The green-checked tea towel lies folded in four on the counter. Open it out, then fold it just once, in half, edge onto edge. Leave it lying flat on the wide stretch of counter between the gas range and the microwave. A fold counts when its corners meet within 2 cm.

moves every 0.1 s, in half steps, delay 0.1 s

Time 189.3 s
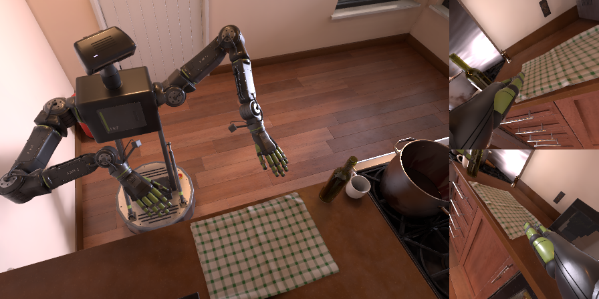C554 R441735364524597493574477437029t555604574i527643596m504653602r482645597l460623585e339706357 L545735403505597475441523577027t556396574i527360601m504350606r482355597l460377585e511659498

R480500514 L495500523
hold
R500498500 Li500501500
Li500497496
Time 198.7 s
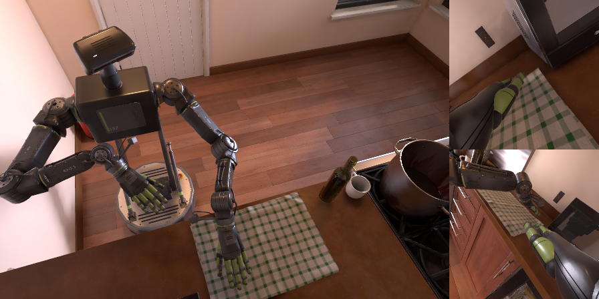C554 R438735366524597494575478437029t555604574i527643596m504653602r482645597l460623585e337705357 L509752312498597475467523592027t556396574i526360601m504350606r482355597l460377585e507732420

L494498506500504500500
L489500511500508500500
L487502513500510500500
L486502511500510500500
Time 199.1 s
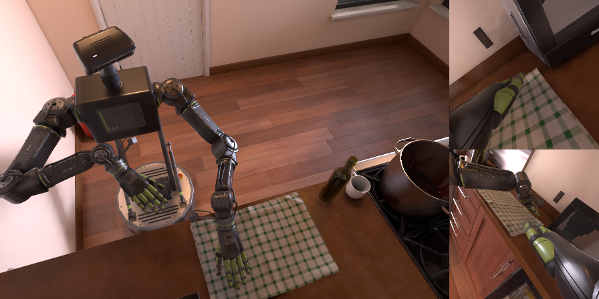C554 R438735366524597494575478437029t555604574i527643596m504653602r482645597l460623585e337705357 L508753313497597475470522593027t556396574i526360601m504350606r482355597l460377585e507733421

L486504511500510500500
L486504511500512500500m500501500
L485506510500512500500m500497496
L484508507500512500500
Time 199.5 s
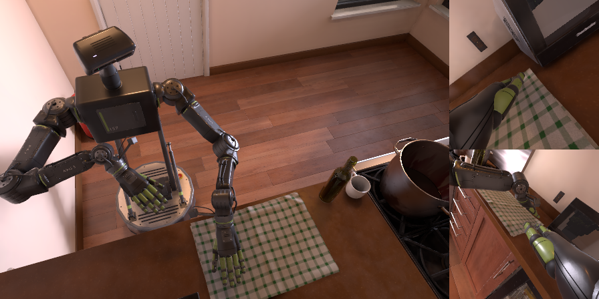C554 R438735366524597494575478437029t555604574i527643596m504653602r482645597l460623585e337705357 L505754315495597476477523595026t556396574i526359601m504351607r482355597l460377585e508734423

L484510502500512500500
L486512497500512500500i500501500
L484516493500512500500i500497496
L486518492500512500500
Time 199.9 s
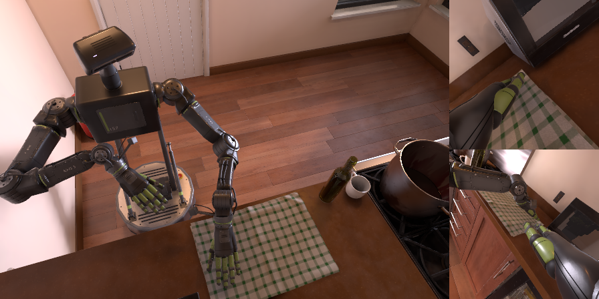C554 R438735366524597494575478437029t555604574i527643596m504653602r482645597l460623585e337705357 L502757315493597476486523596026t556396574i526360602m504350607r482355597l460377585e508735424

L489516489500510500500
L493514487500506500500
L494510480i500501500
L498506473i501497496
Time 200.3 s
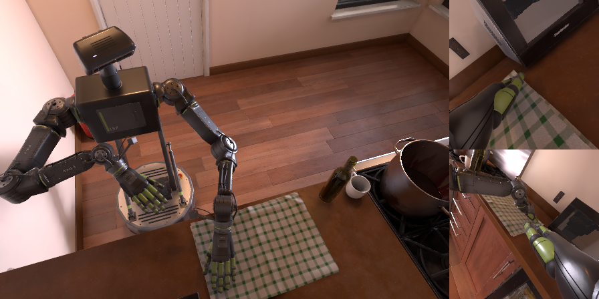C554 R438735366524597494575478437029t555604574i527643596m504653602r482645597l460623585e337705357 L500761313491597477493522597027t556396574i526359600m504350606r482355597l460377585e506736421

L504502473
L505498475
L505496477i500497496
L506498480i500501500
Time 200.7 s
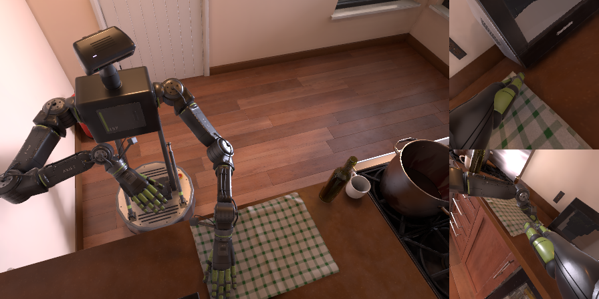C554 R438735366524597494575478437029t555604574i527643596m504653602r482645597l460623585e337705357 L501762307491597477493522597027t556396574i527359600m504350606r482355597l460377585e502734416

L506496480i500497496
L506496480
L503496483
L504500487
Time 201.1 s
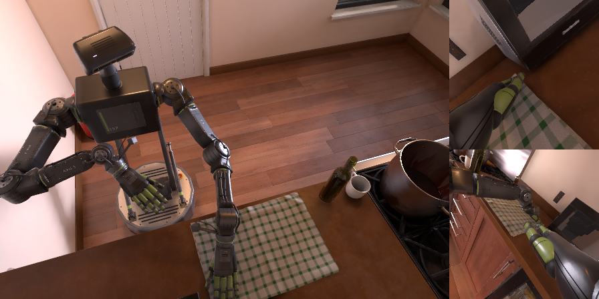C554 R438735366524597494575478437029t555604574i527643596m504653602r482645597l460623585e337705357 L503762302491597477493522597027t556396574i526360601m504350606r482355597l460377585e498730411

L503498489
L501498490i500501500
L500498492i500498497
L501498493
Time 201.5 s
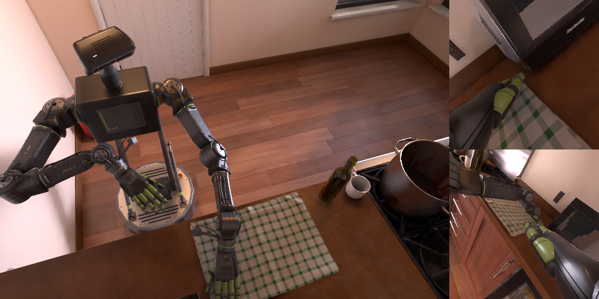C554 R438735366524597494575478437029t555604574i527643596m504653602r482645597l460623585e337705357 L503763299491597477493522597027t556396574i526360601m504350606r482355597l460377585e495728408

L501498496
L500498497
L499498499
hold
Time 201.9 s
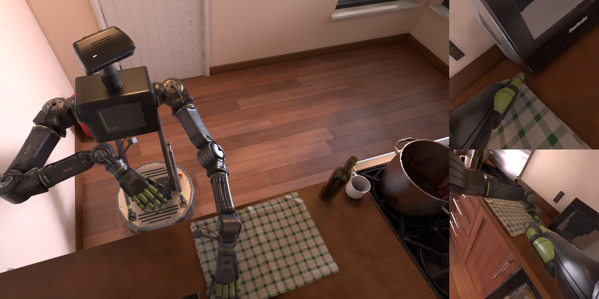C554 R438735366524597494575478437029t555604574i527643596m504653602r482645597l460623585e337705357 L504763297491597477493522597027t556396574i526360601m504350606r482355597l460377585e493726406

hold
L500498503
L499500504
L499502504
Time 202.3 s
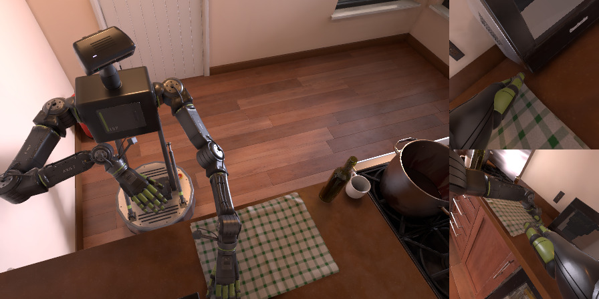C554 R438735366524597494575478437029t555604574i527643596m504653602r482645597l460623585e337705357 L504763297491597477493522597027t556396574i526360601m504350606r482355597l460377585e493725405

L499502504
L499500504
L496498504
hold
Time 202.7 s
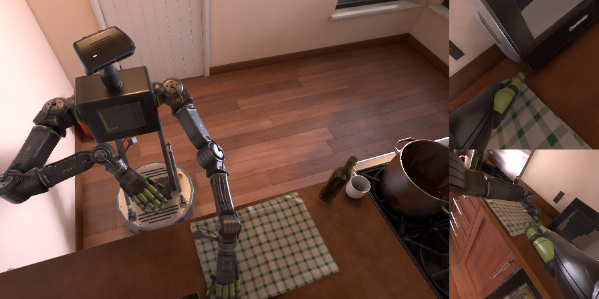C554 R438735366524597494575478437029t555604574i527643596m504653602r482645597l460623585e337705357 L504764297491597477493522597027t556396574i526360601m504350606r482355597l460377585e493726405

hold
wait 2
L500494503
L500490503
L497486503
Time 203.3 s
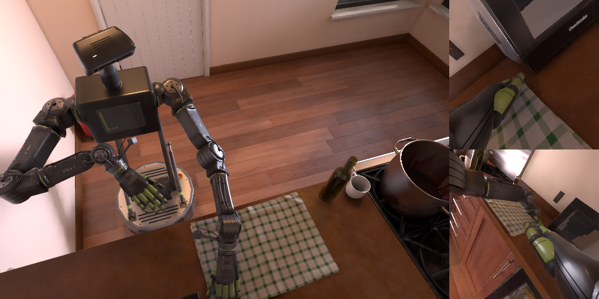C554 R438735366524597494575478437029t555604574i527643596m504653602r482645597l460623585e337705357 L504764297491597477493522597027t556396574i526360601m504350606r482355597l460377585e493726406

L497486503
L499484504
L499482504
L497482503
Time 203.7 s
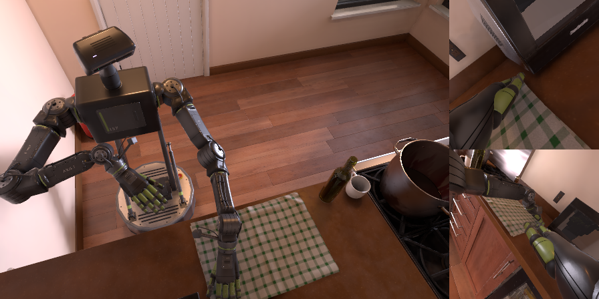C554 R438735366524597494575478437029t555604574i527643596m504653602r482645597l460623585e337705357 L504761297491597477493522597027t556396574i526360601m504350606r482355597l460377585e494725406

L497480503
L499476510
L500470520500496500500
L500464534500492500500
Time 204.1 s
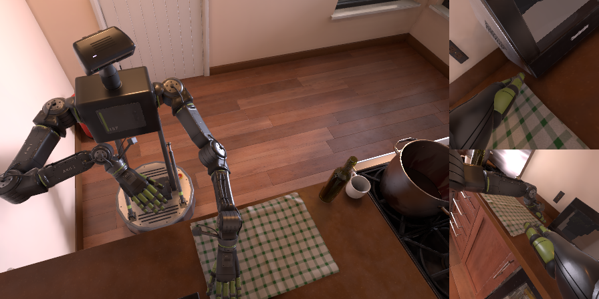C554 R438735366524597494575478437029t555604574i527643596m504653602r482645597l460623585e337705357 L504757298491597477493522597027t556396574i526359601m504350606r482355597l460377585e495725406

L500460545500488500500
L502460558500486500500e547510546
L502460566500486500500
L506464571500486500500
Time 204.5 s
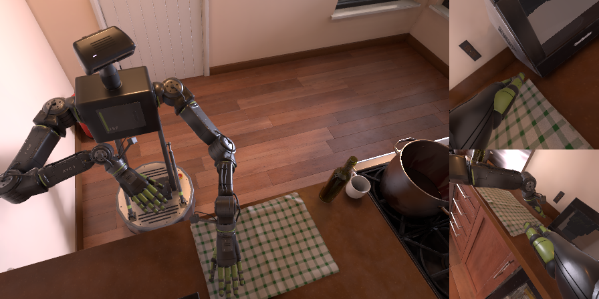C554 R438735366524597494575478437029t555604574i527643596m504653602r482645597l460623585e337705357 L505748308494597476484523596027t556396574i526359601m504350606r482355597l460377585e504728415

L508470572501486501500
L512474576501486501500i500501500
L513474581503486500500i501497496
L516474586503486500500m500501500
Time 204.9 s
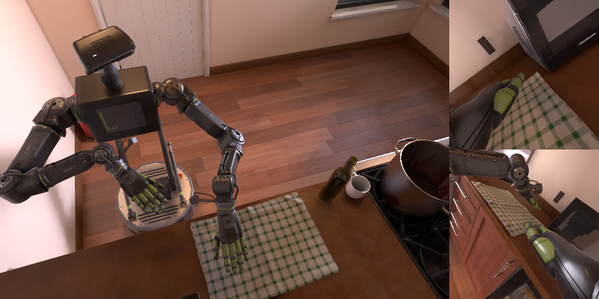C554 R438735366524597494575478437029t555604574i527643596m504653602r482645597l460623585e337705357 L507742325496597475473523593026t556396574i526361602m504350606r482355597l460377585e513730428

L520476590501488501500m500497496
L522480595501488501500
L525480597501488501500i500497496
L526480599501488501500i500501500e536476589
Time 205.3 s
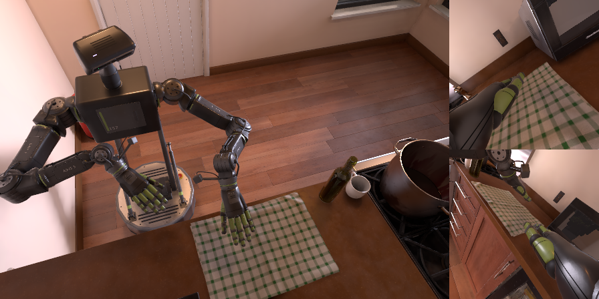C554 R438735366524597494575478437029t555604574i527643596m504653602r482645597l460623585e337705357 L512738344499597475464523590027t556396574i527359600m504350607r482355597l460377585e522730443

L529482599503488500500i500497496
L530482597503488500500
L532484596501490501500
L532488593500490500500
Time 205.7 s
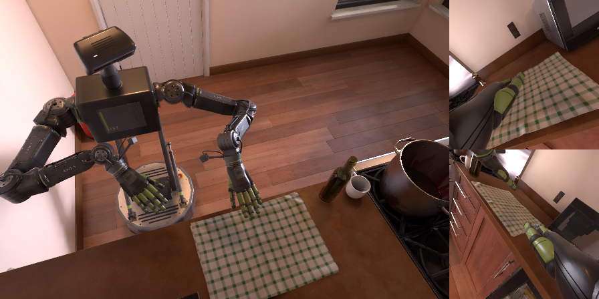C554 R438735366524597494575478437029t555604574i527643596m504653602r482645597l460623585e337705357 L519735366501597475455523587027t556396574i526359601m504350606r482355597l460377585e528724464

L529490590500490500500
L525490583501492501500i500501500
L523490579501494501500i500498497e468352598
L522492575500492500500
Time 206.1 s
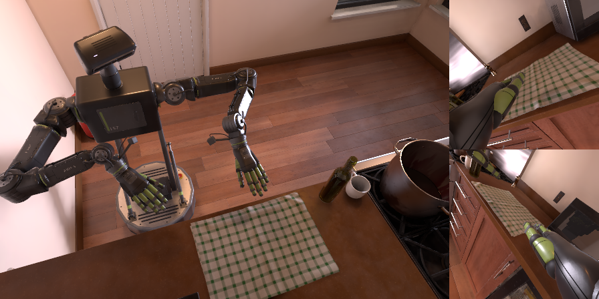C554 R438735367524597494575478437029t555604574i527643596m504653602r482645597l460623585e336705357 L526733385503597475450523583026t556396574i526361602m504350606r482355597l460377585e529702489

L523492571500492500500
L523496568501494501500
L523496565500494500500
L519496561500494500500
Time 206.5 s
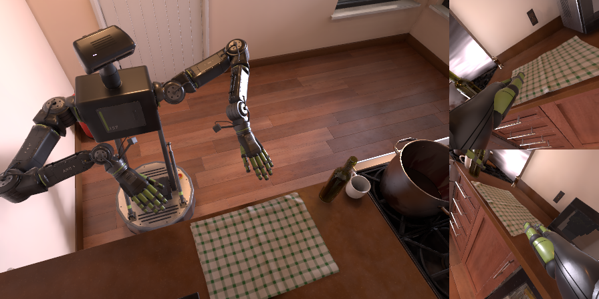C554 R438735366524597494575478437029t555604574i527643596m504653602r482645597l460623585e336705357 L531732400504597475445523581027t556396574i526360601m504350606r482355597l460377585e518678505

L517496554
L510498532501498499500
L503498511501498499500
hold
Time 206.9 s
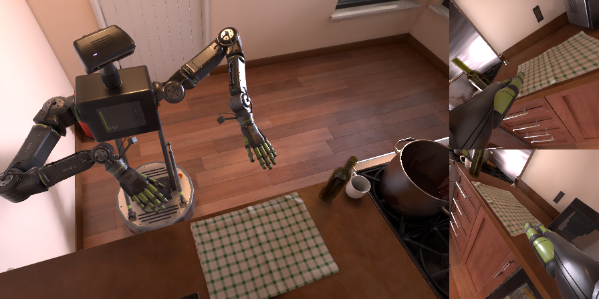C554 R438735367524597493575478437029t555604574i527643596m504653602r482645597l460623585e336705357 L534732409505597475443523579027t556396574i526360601m504350606r482355597l460377585e510671513

hold
L497498500
hold
L494498500
hold
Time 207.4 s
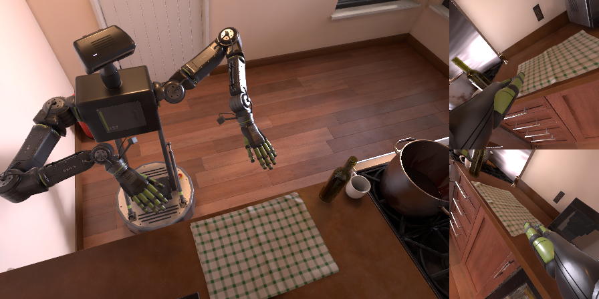C554 R438735366524597494575478437029t555604574i527643596m504653602r482645597l460623585e336705357 L534732409505597476443523579027t556396574i526360601m504350606r482355597l460377585e510671513

hold
hold
hold
hold
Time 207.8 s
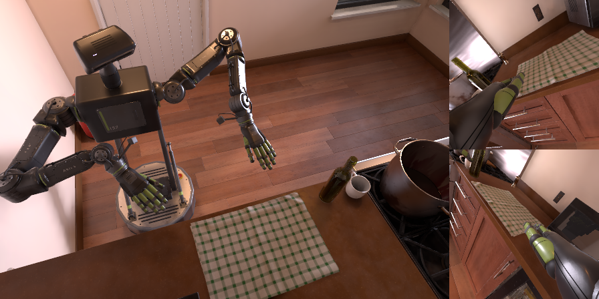C554 R438735366524597494575478437029t555604574i527643596m504653602r482645597l460623585e336705357 L534732409505597476443523579027t556396574i526360601m504350606r482355597l460377585e510671513

hold
hold
hold
hold
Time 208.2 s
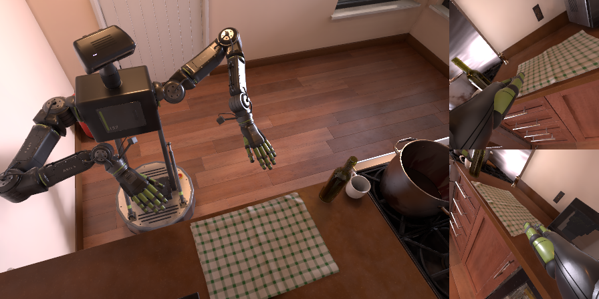C554 R438735366524597493575478437029t555604574i527643596m504653602r482645597l460623585e336705357 L534732409505597476443523579027t556396574i526360601m504350606r482355597l460377585e510671513

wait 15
Li500501500
Li501497496
hold
hold
hold
Li500497496
Li500501500
Li500497496
done
